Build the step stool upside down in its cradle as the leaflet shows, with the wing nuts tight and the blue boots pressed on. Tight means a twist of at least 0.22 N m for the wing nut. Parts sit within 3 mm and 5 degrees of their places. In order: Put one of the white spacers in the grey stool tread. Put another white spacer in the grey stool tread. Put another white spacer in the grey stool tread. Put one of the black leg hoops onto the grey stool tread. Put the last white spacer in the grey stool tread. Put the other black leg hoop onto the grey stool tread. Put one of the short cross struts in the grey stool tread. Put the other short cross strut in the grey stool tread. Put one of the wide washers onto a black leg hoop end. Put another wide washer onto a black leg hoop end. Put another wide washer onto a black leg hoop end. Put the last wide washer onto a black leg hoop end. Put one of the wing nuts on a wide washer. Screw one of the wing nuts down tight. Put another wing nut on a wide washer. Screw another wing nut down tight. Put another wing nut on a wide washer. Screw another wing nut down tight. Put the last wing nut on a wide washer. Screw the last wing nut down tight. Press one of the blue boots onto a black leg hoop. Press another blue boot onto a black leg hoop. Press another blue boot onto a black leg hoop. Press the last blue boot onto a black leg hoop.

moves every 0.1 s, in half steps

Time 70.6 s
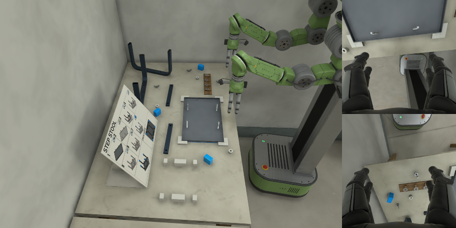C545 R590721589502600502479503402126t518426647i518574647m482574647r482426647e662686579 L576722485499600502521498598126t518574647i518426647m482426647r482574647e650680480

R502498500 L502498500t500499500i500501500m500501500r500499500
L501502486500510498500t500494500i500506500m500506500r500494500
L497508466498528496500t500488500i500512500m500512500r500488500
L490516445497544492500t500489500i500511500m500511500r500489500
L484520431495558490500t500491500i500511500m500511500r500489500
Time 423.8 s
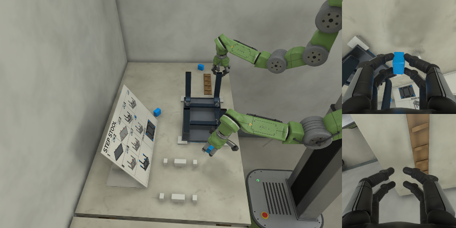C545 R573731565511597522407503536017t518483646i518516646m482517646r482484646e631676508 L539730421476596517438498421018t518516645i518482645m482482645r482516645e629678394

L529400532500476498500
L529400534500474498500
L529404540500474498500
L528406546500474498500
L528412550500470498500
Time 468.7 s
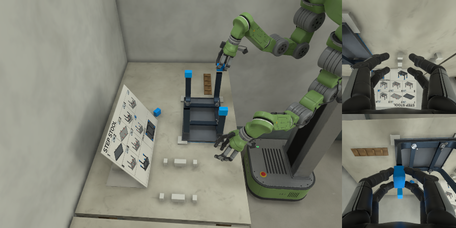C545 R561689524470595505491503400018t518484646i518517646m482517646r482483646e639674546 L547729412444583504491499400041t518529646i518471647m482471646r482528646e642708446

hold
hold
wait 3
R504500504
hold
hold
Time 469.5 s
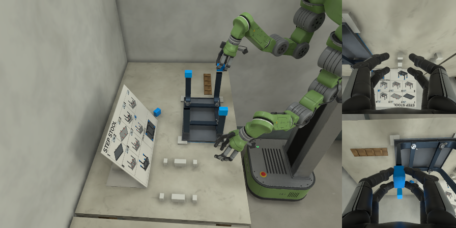C545 R561690524470595505491502400018t518484646i518517646m482517646r482483646e639674546 L547729413444583504491499400041t518529646i518471647m482471646r482528646e642708446

hold
R502500502
R500506502
R500508502500498500500
R500510502
R500508502
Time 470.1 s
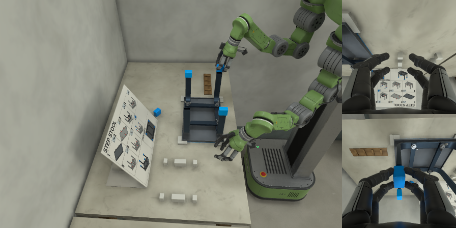C545 R561691524470595505492503400018t518484646i518517646m482517646r482483646e638676546 L546729413444583504491499400041t518529646i518471647m482471646r482528646e642708446

R500508502
R500510502
R500510502
R502510502
R502510502
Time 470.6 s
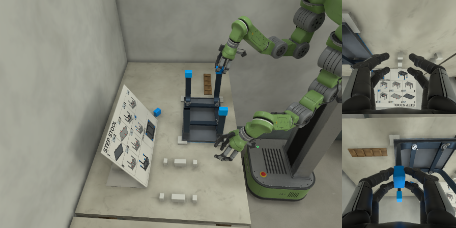C545 R560694524470595505492503400016t518485645i518517646m482517646r482483646e638678546 L546729413444583504491499400041t518529646i518471647m482471646r482528646e642708446

R502512500
R502514500
R500508502
R502510502
R502512502
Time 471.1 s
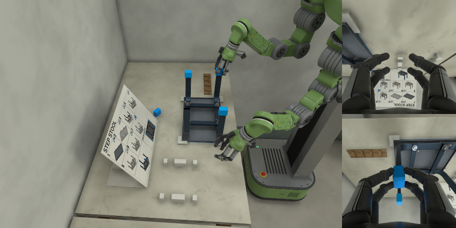C545 R560697524470595505492503400017t518484645i518517646m482517646r482483646e639680546 L547729413444582504491499400041t518529646i518471647m482471646r482528646e642708446

R500512502
R500510502
R502512502
R502512502
R502508502r500534481
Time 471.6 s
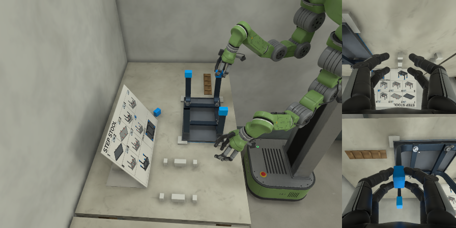C545 R560700524471595505492503400018t518483645i518517646m482517646r482483646e639683546 L547729413444583504491499400041t518529646i518471647m482471646r482528646e642708446

R502504504
R502504504
R502508504
R502510504
hold
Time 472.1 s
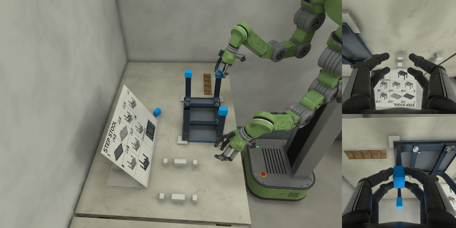C545 R560701524470595505492502400018t518483645i518517646m482517646r482483646e639684546 L547729412444582504491499400041t518529646i518471647m482471646r482528646e642708446

hold
R500508502t500513495i500480491m500481492r500519492 L485482519499496492500
R500506502t501500500i500499500m500499500r500501500 L469464539501490484500
Rt500499500i500501500m500501500r500499500 L452448558502486478500
Rt500499500i500501500m500501500r500499500 L447442570504484472500
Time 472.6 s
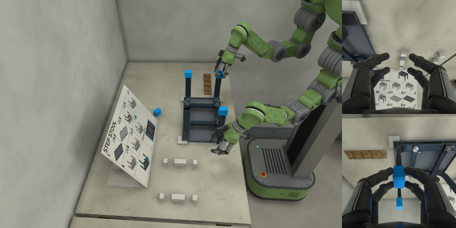C545 R560701524470595505492502400021t518481646i518519646m482519646r482481646e639684546 L541723419452588501497500400041t518529646i518471647m482471646r482528646e634702447

Rt500499500i500501500m500501500r500499500 L444438581506482471500
R502498502t500498500i500502500m500502500r500498500 L449442586506482473500
R504482502t500490500i500510500m500509500r500491500 L463450595508484477500
R504464502i500509500m500509500r500491500 L480460600509484481500
R505450510500500502500 L490476603509482487500
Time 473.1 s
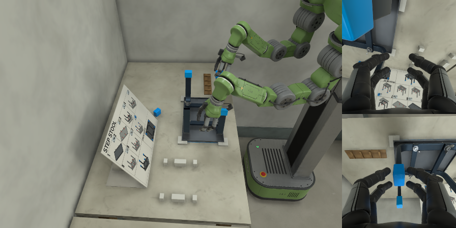C545 R560699524470595505492503400038t518473646i518527646m482526646r482474646e639682546 L529710442473596501513505401041t518529646i518471647m482471646r482528646e617682454

R506444526500500506500 L492490605507478493500
R506450556501500510500t500500501 L488506603508468497500
R507462584501500514500e511514533 L480516600506458504500e494496527
R508476602501500518500 L467526595505454508500
R513488609501500518500 L455534590503452510500
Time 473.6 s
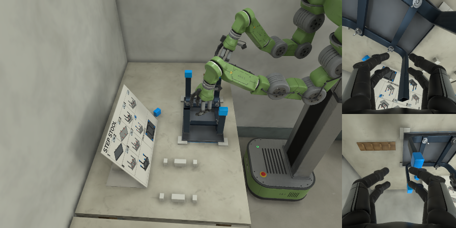C545 R561687540460592505492502400042t518471647i518529646m482529646r482471646e642682553 L524713468474597499544511411041t518529646i518471647m482471646r482528646e614680466

R515494613501500516500 L444538577501454510500
R515500613503500516500 L441542563499458510500
R515502611503500516500 L448536546499468510500
R515504609503502514500 L458526531499478510500
R516502605501502514500 L475514516499486508500
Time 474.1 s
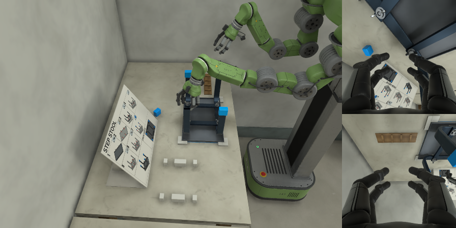C545 R563687567448585506492502400042t518471647i518529646m482529646r482471646e649692564 L510722482470595489569513429041t518529646i518471647m482471646r482528646e606678476

R518500597501502514500 L490504505
R516498579503500512500 L498500500
R513498557503500508500
R507498534e501504510 Le494510500
R501498514
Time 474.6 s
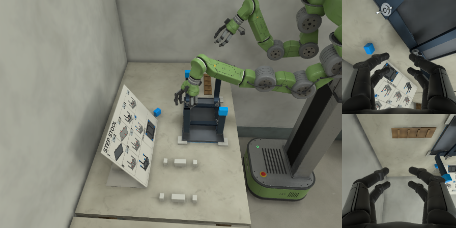C545 R567687588440580507492502400042t518471647i518529646m482529646r482471646e652697571 L507723484468594487572515432041t518529646i518471647m482471646r482528646e605679477

R500500504
hold
hold
hold
hold
R502498498
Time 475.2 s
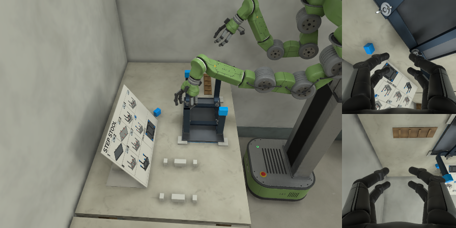C545 R566687589440580507492502400042t518471647i518529646m482529646r482471646e652697572 L507723484468594487572515432041t518529646i518471647m482471646r482528646e605679477

R502498496 L502496498
hold
hold
hold
B503499500
B511496500
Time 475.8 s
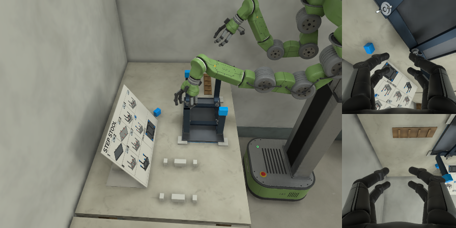C545 R566687588440580507491502400042t518471647i518529646m482529646r482471646e651697572 L507722484468594488572515432041t518529646i518471647m482471646r482528646e604679477

B522491501
R494504502 B533487501
B541484501
B546483501
B547482502
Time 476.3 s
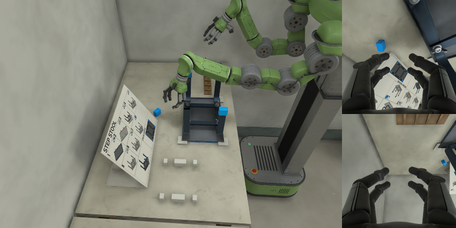C545 R548687597440580507492502400042t518471647i518529646m482529646r482471646e634697580 L490723492468594487572515432041t518529646i518471647m482471646r482528646e587679485

B544483502
B538485501
B529489501
B518493501
hold
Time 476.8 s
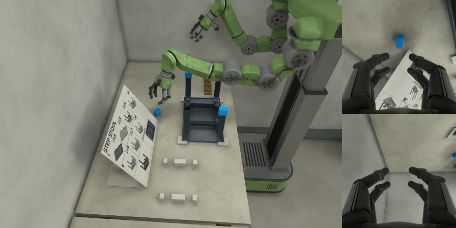C545 R530687605440580506492502400042t518471647i518529646m482529646r482471646e617697588 L472723500469594487572515432041t518529646i518471647m482471646r482528646e571679493

hold
hold
hold
hold
hold
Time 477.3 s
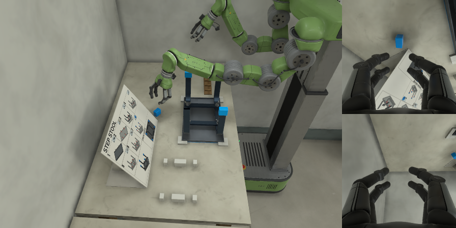C545 R532687604440580507492503400042t518471647i518529646m482529646r482471646e616697588 L473722499468594487572515432041t518529646i518471647m482471646r482528646e570679493

hold
hold
hold
hold
L500524500
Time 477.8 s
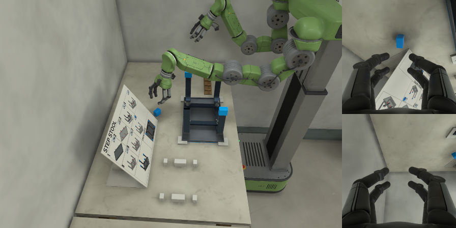C545 R531687604440580507492502400042t518471647i518529646m482529646r482471646e616697588 L473722499468594487572515432041t518529646i518471647m482471646r482528646e570679493

L496552500
L496562502
L498552502
L502532502
L504514500
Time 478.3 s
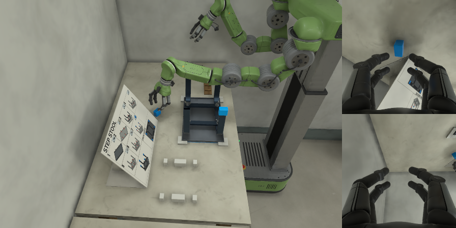C545 R531687604440580507492502400042t518471647i518529646m482529646r482471646e616697588 L472735500469594487572515433041t518529646i518471647m482471646r482528646e570684494

L502502500
L502500500
hold
hold
L500516502
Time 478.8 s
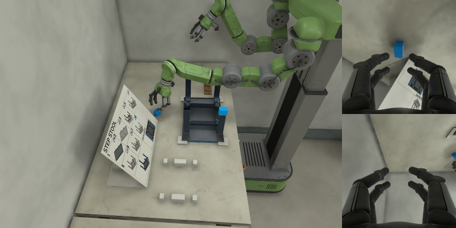C545 R531687604440580507492502400042t518471647i518529646m482529646r482471646e616697588 L472736500468594487572515432041t518529646i518471647m482471646r482528646e570684494

L500534506502500500500
L500542506
L500538504
L500536502
L498530502
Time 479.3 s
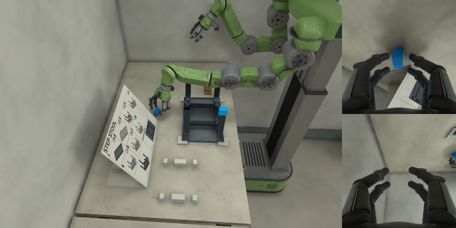C545 R531687604440580507492502400042t518471647i518529646m482529646r482471646e616697588 L471746501469594488572515433041t518529646i518471647m482471646r482528646e570687494

L496518502
L498510502
hold
hold
hold
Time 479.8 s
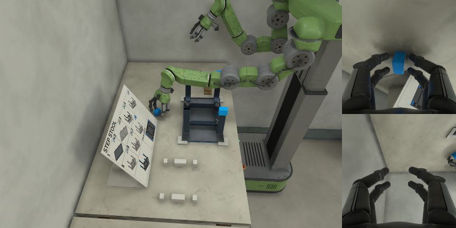C545 R531687604440580507492502400042t518471647i518529646m482529646r482471646e616697588 L470749502469594488572515433041t518529646i518471647m482471646r482528646e569687494

hold
Lt500498500i500503500m500503500r500498500
Lt500492500i500509500m500508500r500492500
Lt500489500i500512500m500512500r500488500
Lt500489500i500512500m500512500r500488500
Lt500497499i500506498m500505498r500495498
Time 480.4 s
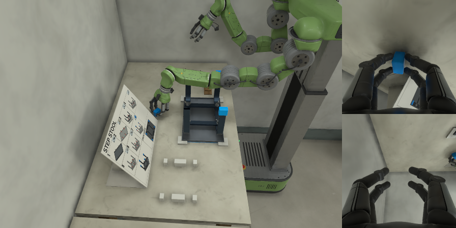C545 R531687604440580507492502400042t518471647i518529646m482529646r482471646e616697588 L470749502469594488572516433022t518519647i518481647m482481647r482519647e569687494

Lt500489495i500518492m500517493r500483493
Lt500479489i500531483m500530484r500470484
Lt500473486i500536479m500536480r500463479
Lt500474487i500535480m500534481
Li500535481m500534482
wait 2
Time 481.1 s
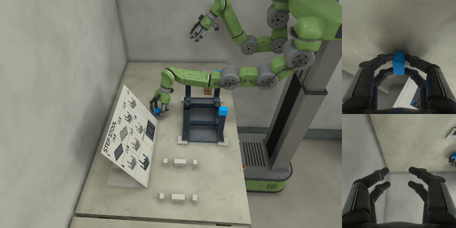C545 R531687604440580507492502400042t518471647i518529646m482529646r482471646e616697588 L470749502469594488572516433018t518518645i518484645m482483645r482517645e569687494

L504474498
L506448494498502498500
L513424483498510496500
L524412470498518496500
L537408459498524496500
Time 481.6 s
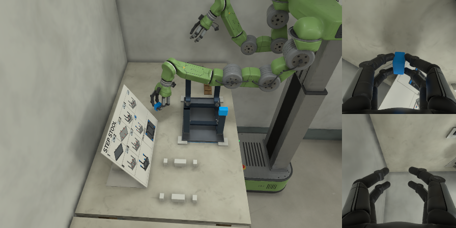C545 R531687604440580506492502400042t518471647i518529646m482529646r482471646e616697588 L473733498469594489566513426018t518518645i518484645m482483645r482517645e571684492

L548412452496528496500
L554418450496530494500
L556418447496532494500
L556418447496532494500
L556420445496532494500
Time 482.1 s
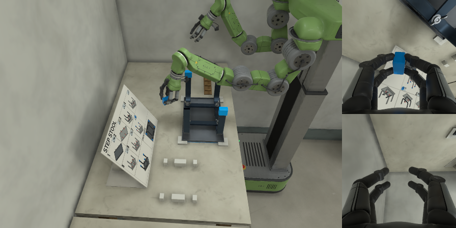C545 R531687604440580506492502400042t518471647i518529646m482529646r482471646e616697588 L488711485469595494543509410018t518518645i518484645m482483645r482517645e580682485

L556424443496534494500
L556428441496536496500
L557430437496536496500
L557434431494536496500
L556448427492538497500
